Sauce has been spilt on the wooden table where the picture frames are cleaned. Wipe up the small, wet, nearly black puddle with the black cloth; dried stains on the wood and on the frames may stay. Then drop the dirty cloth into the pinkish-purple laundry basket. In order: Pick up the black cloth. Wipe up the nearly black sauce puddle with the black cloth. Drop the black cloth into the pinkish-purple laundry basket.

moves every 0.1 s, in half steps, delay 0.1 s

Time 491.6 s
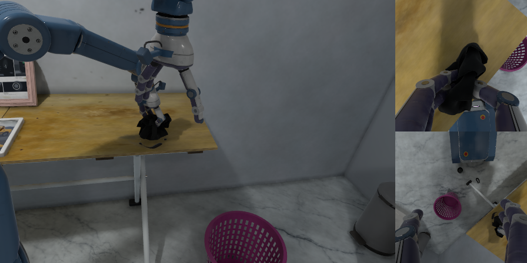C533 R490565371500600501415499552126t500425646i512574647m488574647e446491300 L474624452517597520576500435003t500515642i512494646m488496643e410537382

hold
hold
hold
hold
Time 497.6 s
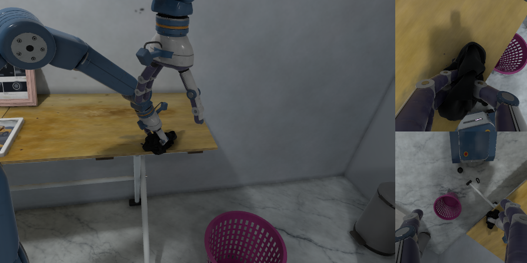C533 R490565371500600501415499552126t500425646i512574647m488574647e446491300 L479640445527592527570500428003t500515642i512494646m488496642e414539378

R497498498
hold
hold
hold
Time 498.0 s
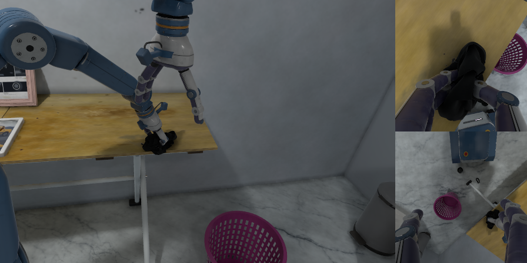C533 R490565371500600501415499552126t500425646i512574647m488574647e446491300 L479640445527592527570500428003t500515642i512494646m488496642e414539378

hold
hold
hold
hold
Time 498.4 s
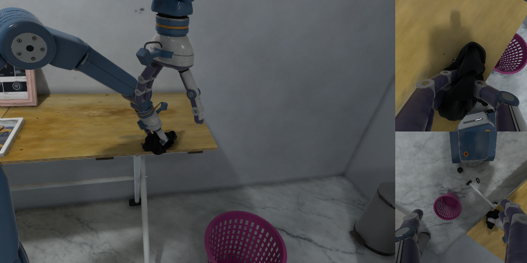C533 R490565371500600501415499552126t500425646i512574647m488574647e446491300 L479640445527592527570500428003t500515642i512494646m488496642e414539378

hold
hold
hold
hold
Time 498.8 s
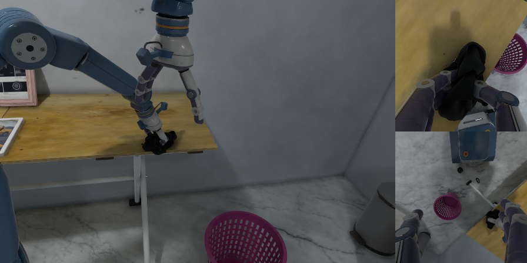C533 R490565371500600501415499552126t500425646i512574647m488574647e446491300 L479640445527592527570500428003t500515642i512494646m488496642e414539378

hold
hold
hold
hold
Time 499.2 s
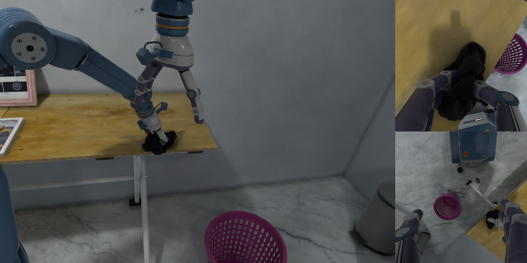C533 R490565371500600501415499552126t500425646i512574647m488574647e446491300 L479640445527592527570500428003t500515642i512494646m488496642e414539378

hold
hold
hold
hold
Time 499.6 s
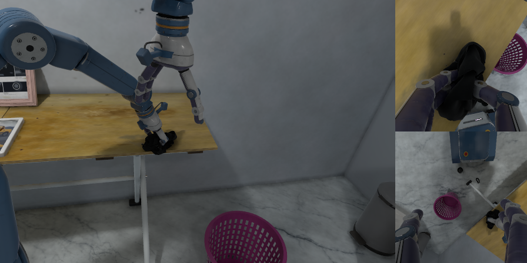C533 R490565371500600501415499552126t500425646i512574647m488574647e446491300 L479640445527592527570500428003t500515642i512494646m488496642e414539378

hold
hold
hold
hold
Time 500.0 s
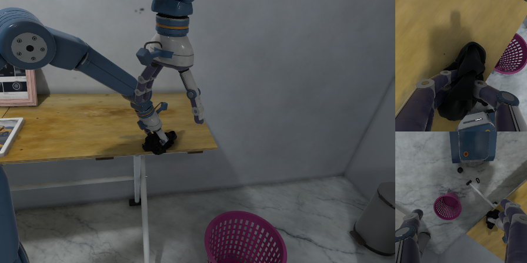C533 R490565371500600501415499552126t500425646i512574647m488574647e446491300 L479640445527592527570500428003t500515642i512494646m488496642e414539378

hold
hold
hold
hold
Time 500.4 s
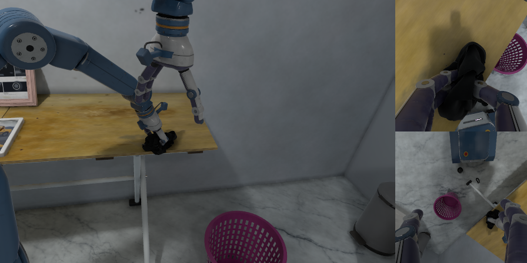C533 R490565371500600501415499552126t500425646i512574647m488574647e446491300 L479640445527592527570500428003t500515642i512494646m488496642e414539378

hold
hold
hold
hold
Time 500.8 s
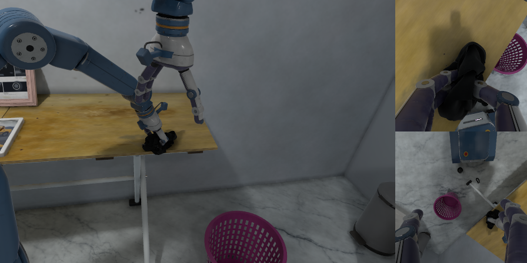C533 R490565371500600501415499552126t500425646i512574647m488574647e446491300 L479640445527592527570500428003t500515642i512494646m488496642e414539378

hold
hold
hold
hold
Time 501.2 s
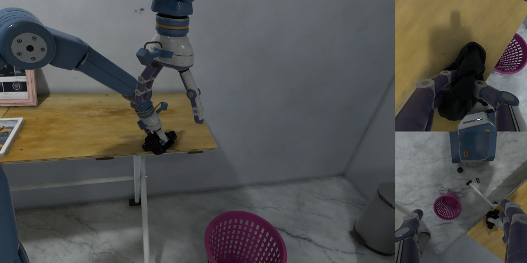C533 R490565371500600501415499552126t500425646i512574647m488574647e446491300 L479640445527592527570500428003t500515642i512494646m488496642e414539378

hold
hold
hold
hold
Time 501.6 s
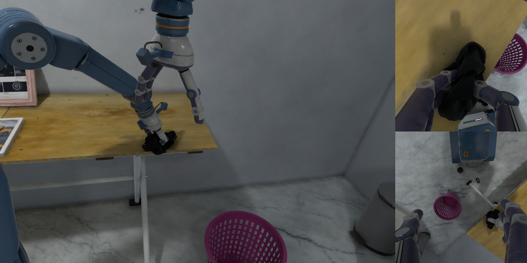C533 R490565371500600501415499552126t500425646i512574647m488574647e446491300 L479640445527592527570500428003t500515642i512494646m488496642e414539378

hold
hold
hold
hold
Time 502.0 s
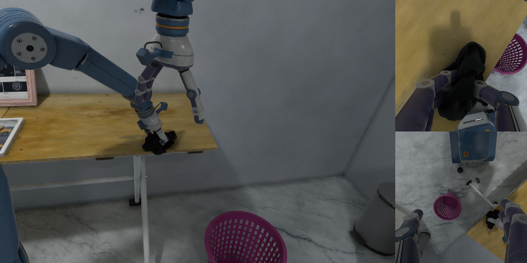C533 R490565371500600501415499552126t500425646i512574647m488574647e446491300 L479640445527592527570500428003t500515642i512494646m488496642e414539378

hold
hold
hold
L499500492
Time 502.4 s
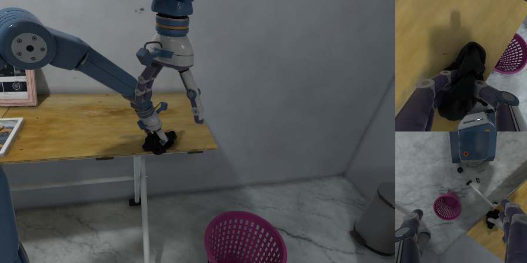C533 R490565371500600501415499552126t500425646i512574647m488574647e446491300 L479640445527592527570500428003t500515642i512494646m488496642e414539378

hold
L498502493
hold
hold
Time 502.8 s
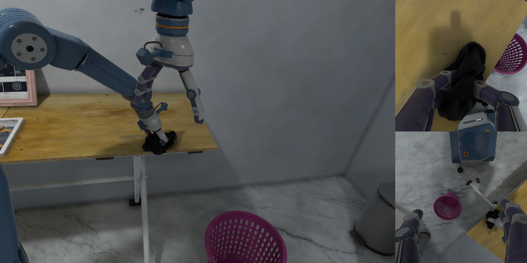C533 R490565371500600501415499552126t500425646i512574647m488574647e446491300 L479640445527592527570500428003t500515642i512494646m488496642e414540378

hold
L498502493
hold
L498504493
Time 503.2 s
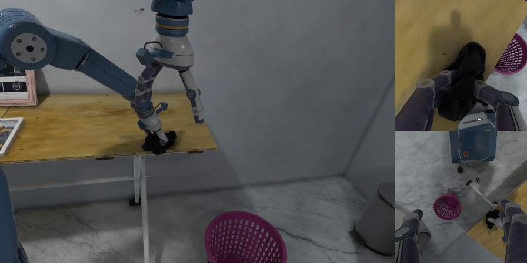C533 R490565371500600501415499552126t500425646i512574647m488574647e446491300 L479640445527592527570500428003t500515642i512494646m488496642e414540378

L499504494
L501502496
L500502497
L501502498
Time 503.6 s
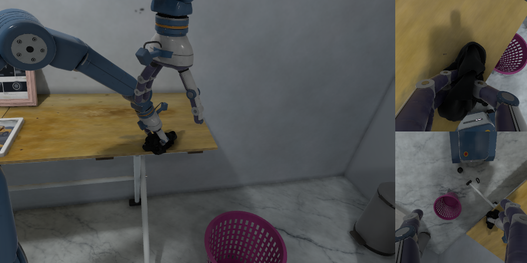C533 R490565371500600501415499552126t500425646i512574647m488574647e446491300 L479640445527592527570500428003t500515642i512494646m488496642e414540378

L501502498
L501502498
L501502498
L500502500501502498500
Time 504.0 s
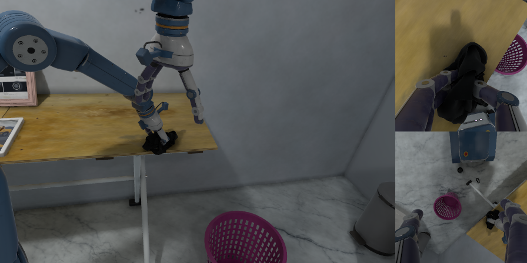C533 R490565371500600501415499552126t500425646i512574647m488574647e446491300 L480640446527592527570500428003t500515642i512494646m488496642e414541379

L502504501
L503502500
L500502500
L500504500
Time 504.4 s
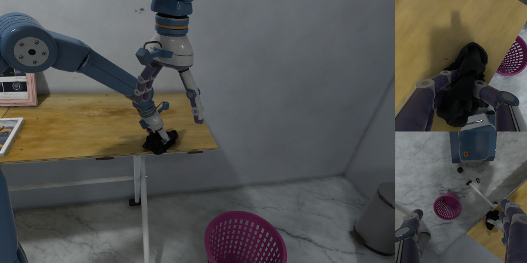C533 R490565371500600501415499552126t500425646i512574647m488574647e446491300 L480640447528592527569500428003t500515642i512494646m488496642e414542380

L502502501
L502502501
L500502503
L499502502
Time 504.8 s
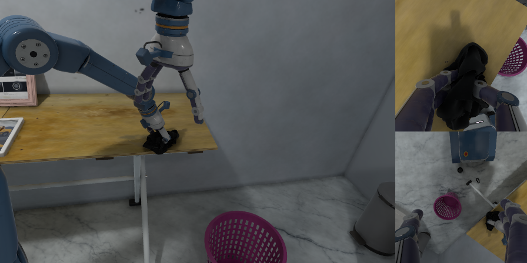C533 R490565371500600501415499552126t500425646i512574647m488574647e446491300 L481640448528592527569500428003t500515642i512494646m488496642e414543380

L500504500
L500502500
L499502502
L500504503
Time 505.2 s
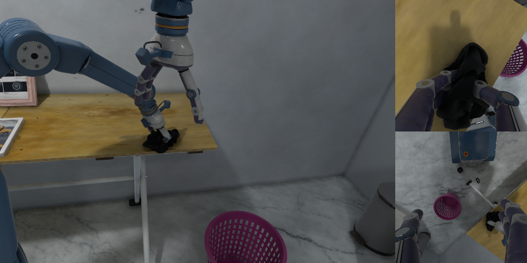C533 R490565371500600501415499552126t500425646i512574647m488574647e446491300 L482640449528592527569500428003t500515642i512494646m488496642e414544381

L500502503
L499502502
L499504502
L500502500501502498500
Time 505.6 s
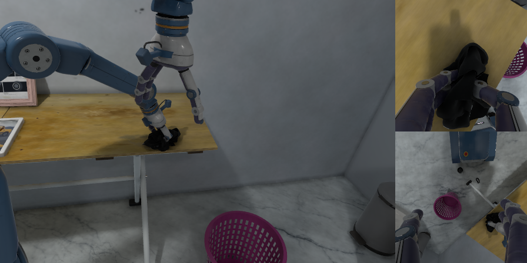C533 R490565371500600501415499552126t500425646i512574647m488574647e446491300 L482640451528592527569500428003t500515642i512494646m488496642e413546383

L500502500
L499502502
L497502500
L497504500
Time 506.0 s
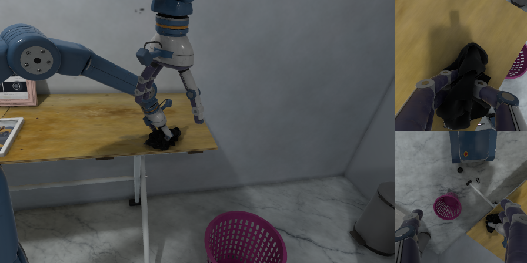C533 R490565371500600501415499552126t500425646i512574647m488574647e446491300 L483640453528592527569500428003t500515642i512494646m488496642e413548383

L497502500
L497502500
L497504500
L497504500
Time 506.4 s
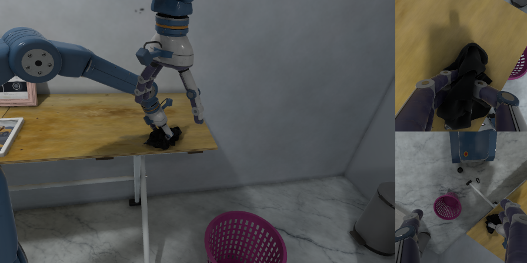C533 R490565371500600501415499552126t500425646i512574647m488574647e446491300 L483640454528592527569500428003t500515642i512494646m488496642e413549384

L494504498
L492504497
L491506495
L490506497
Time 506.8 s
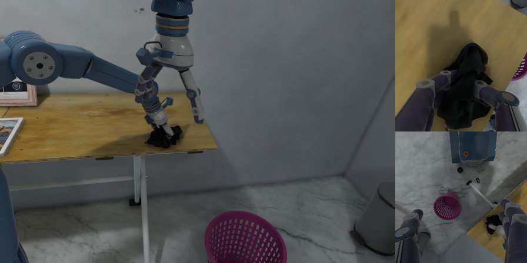C533 R490565371500600501415499552126t500425646i512574647m488574647e446491300 L484640456529592528569500428003t500515642i512494646m488496642e413551385

L490508497
L489508494
L488508493
L488510493
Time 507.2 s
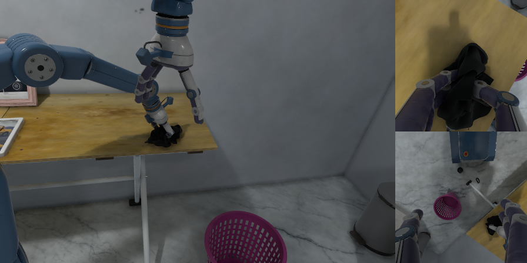C533 R490565371500600501415499552126t500425646i512574647m488574647e446491300 L484640458529592528569500428003t500515642i512494646m488496642e412553386

L486510492
L485510490
L485510490
L485512490
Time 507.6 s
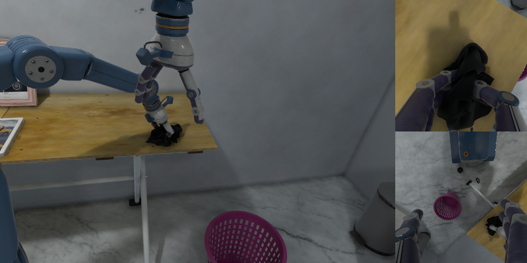C533 R490565371500600501415499552126t500425646i512574647m488574647e446491300 L484640459529591528569500428003t500515642i512494646m488496642e412554387

L485512490
L485512490
L483512489
L483512489
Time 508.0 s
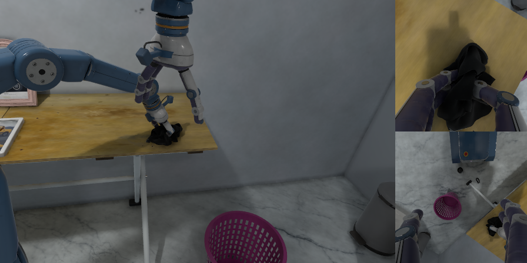C533 R490565371500600501415499552126t500425646i512574647m488574647e446491300 L484640460529591528569500428003t500515642i512494646m488496642e411556388

hold
L483512486
hold
L482512484
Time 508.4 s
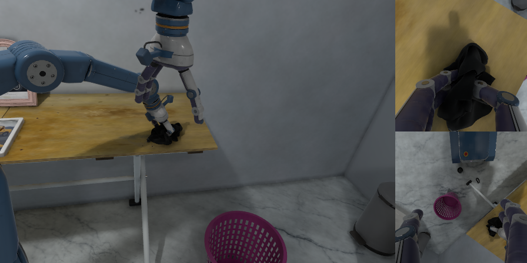C533 R490565371500600501415499552126t500425646i512574647m488574647e446491300 L484640461529591528569500428003t500515642i512494646m488496642e411557388

hold
hold
hold
hold
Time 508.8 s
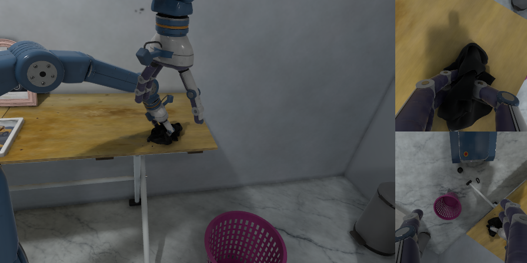C533 R490565371500600501415499552126t500425646i512574647m488574647e446491300 L484640461529591528569500428003t500515642i512494646m488496642e411557388

hold
hold
hold
hold
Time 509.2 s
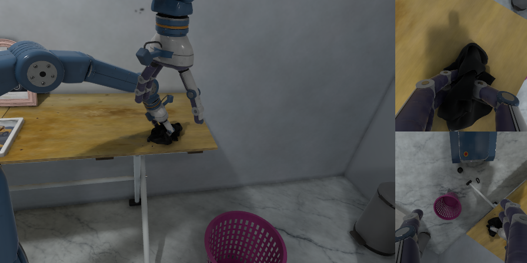C533 R490565371500600501415499552126t500425646i512574647m488574647e446491300 L484640461529591528569500428003t500515642i512494646m488496642e411557388

hold
hold
hold
hold
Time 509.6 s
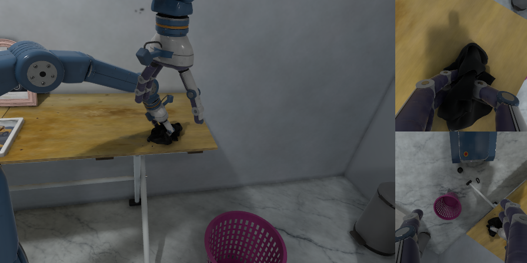C533 R490565371500600501415499552126t500425646i512574647m488574647e446491300 L484640461529591528569500428003t500515642i512494646m488496642e411557388

hold
hold
hold
hold
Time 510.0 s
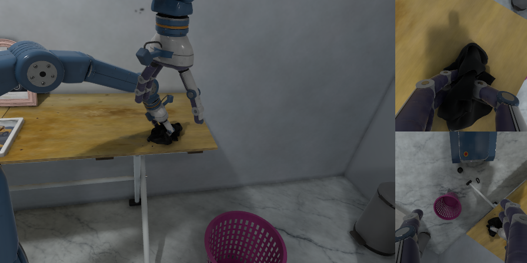C533 R490565371500600501415499552126t500425646i512574647m488574647e446491300 L484640461529591528569500428003t500515642i512494646m488496642e411557388

hold
hold
hold
hold
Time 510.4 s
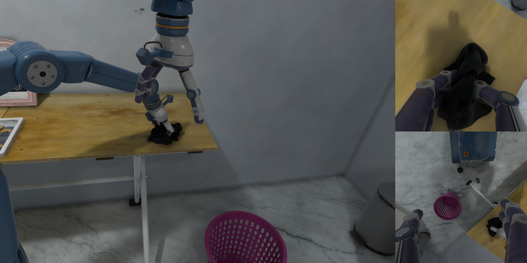C533 R490565371500600501415499552126t500425646i512574647m488574647e446491300 L484640461529591528569500428003t500515642i512494646m488496642e411557388

hold
hold
hold
hold
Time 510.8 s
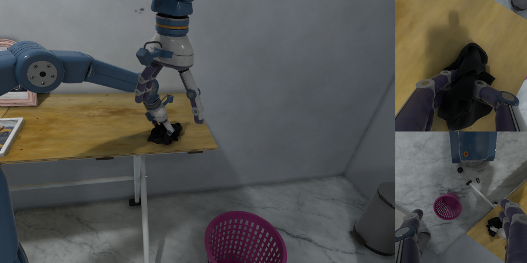C533 R490565371500600501415499552126t500425646i512574647m488574647e446491300 L484640461529591528569500428003t500515642i512494646m488496642e411557388

hold
hold
hold
hold
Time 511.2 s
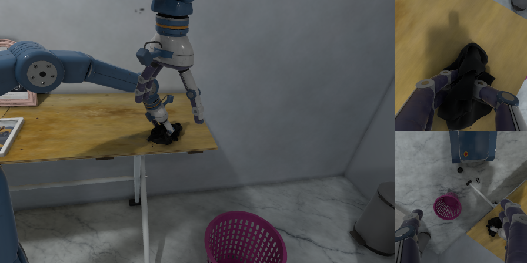C533 R490565371500600501415499552126t500425646i512574647m488574647e446491300 L484640461529591528569500428003t500515642i512494646m488496642e411557388

hold
hold
hold
hold
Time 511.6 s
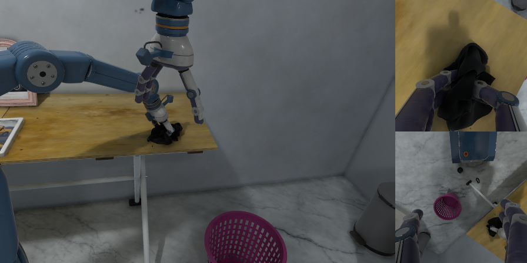C533 R490565371500600501415499552126t500425646i512574647m488574647e446491300 L484640461529591528569500428003t500515642i512494646m488496642e411557388

hold
hold
hold
hold
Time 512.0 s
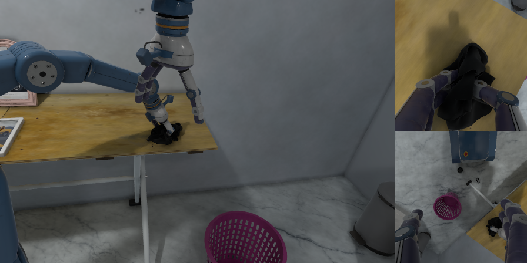C533 R490565371500600501415499552126t500425646i512574647m488574647e446491300 L484640461529591528569500428003t500515642i512494646m488496642e411557388

hold
hold
L482514481
L482514478
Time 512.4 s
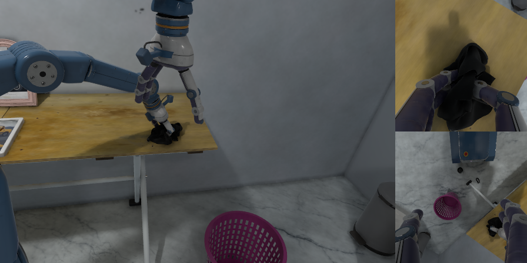C533 R490565371500600501415499552126t500425646i512574647m488574647e446491300 L484640461529591528569500428003t500515642i512494646m488496642e411557388

L481512475499500502500
L480512474
L483512474
L484512475497500500500
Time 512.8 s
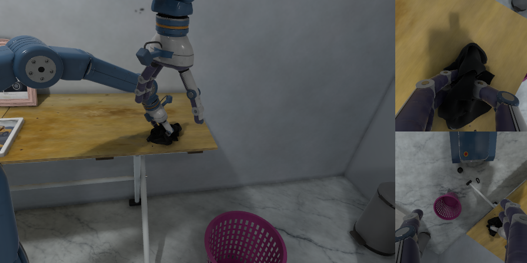C533 R490565371500600501415499552126t500425646i512574647m488574647e446491300 L483640460529591529569500428003t500515642i512494646m488496642e411554388

L486510476
L486510476
L488508476
L488508476
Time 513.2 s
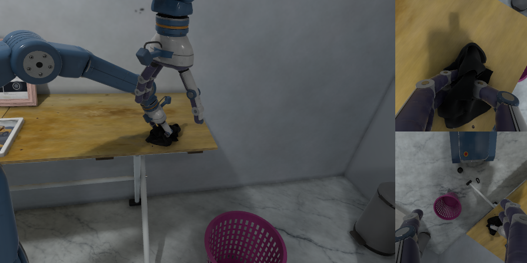C533 R490565371500600501415499552126t500425646i512574647m488574647e446491300 L482640458530591529570500428003t500515642i512494646m488496642e411551387

L487508477
L487508477
L487508477
L489508479
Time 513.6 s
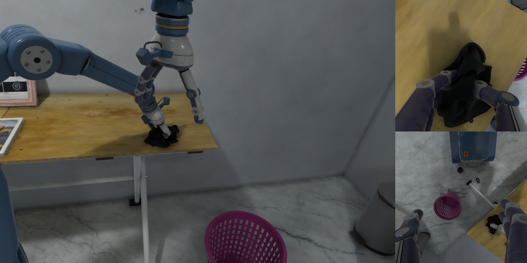C533 R490565371500600501415499552126t500425646i512574647m488574647e446491300 L481640456529591529570500428003t500515642i512494646m488496642e412548385

L490506480499500502500
L490506477
L489504479
L490504480497500500500
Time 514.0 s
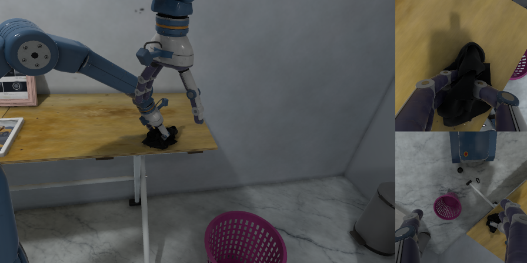C533 R490565371500600501415499552126t500425646i512574647m488574647e446491300 L480640453529591529570501429003t500515642i512494646m488496642e412545384

L492504481
L490504480
L490504480
L490504480
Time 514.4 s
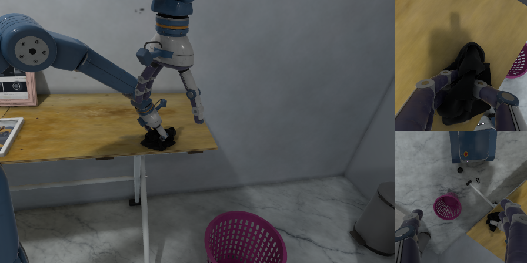C533 R490565371500600501415499552126t500425646i512574647m488574647e446491300 L478640451529592528570500429003t500515642i512494646m488496642e412542382

L489504481499500502500
L491504483
L492504481
L490504480497500500500
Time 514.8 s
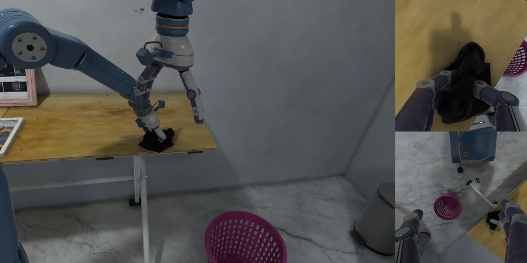C533 R490565371500600501415499552126t500425646i512574647m488574647e446491300 L477640449528592529571501429003t500515642i512494646m488496642e413540381

L489504481
L491502483
L491504483
L490504484497500500500
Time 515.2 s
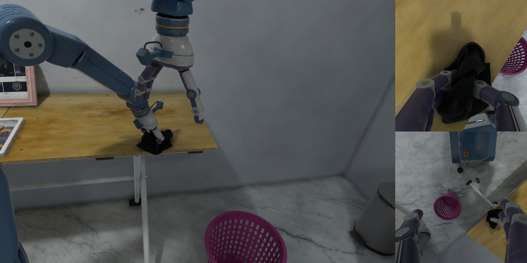C533 R490565371500600501415499552126t500425646i512574647m488574647e446491300 L475640447528592528571500430003t500515642i512494646m488496642e413538379

L487504485
L483502486498500503500
L480502487
L480504490
